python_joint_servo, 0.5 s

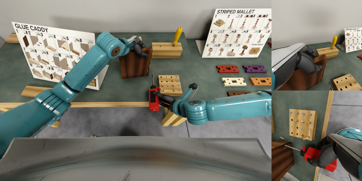R joints 62 50 -114 126 1 -50 -125, 367 -106 872, 61 74 -28, -1 -34 -94, 36, tips 15 20 124, 21 70 126, 4 71 125. L joints 42 11 -44 92 27 -59 66, 546 -47 985, 1 -67 -74, -100 -4 3, 16, tips 17 -32 124, 20 -64 125, 3 -63 125. Torso joints 372. Base. Head 0 62. Camera 112 0 1409, 47 0 -88, 0 -100 0
right.servo_j([1.082, 0.874, -1.987, 2.202, 0.014, -0.871, -2.179])
right.gripper.move(0.036)
right.move_thumb(0.015, 0.020, 0.124)
right.move_index(0.021, 0.070, 0.126)
right.move_middle(0.004, 0.071, 0.125)
left.servo_j([0.727, 0.187, -0.765, 1.608, 0.478, -1.032, 1.146])
left.gripper.move(0.016)
left.move_thumb(0.017, -0.032, 0.124)
left.move_index(0.020, -0.064, 0.125)
left.move_middle(0.003, -0.063, 0.125)
torso.move(0.372)
base.move(0.000, 0.000, 0.000)
head.move(-0.001, 1.081)

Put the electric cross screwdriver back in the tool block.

right.servo_j([1.049, 0.992, -1.896, 2.286, 0.023, -0.811, -2.000])
right.gripper.move(0.021)
right.move_thumb(0.020, 0.054, 0.113)
right.move_index(0.020, 0.047, 0.118)
right.move_middle(0.004, 0.058, 0.120)
left.servo_j([0.751, 0.243, -0.723, 1.684, 0.545, -1.101, 1.135])
left.gripper.move(0.046)
left.move_thumb(0.015, -0.016, 0.124)
left.move_index(0.021, -0.081, 0.126)
left.move_middle(0.004, -0.078, 0.125)
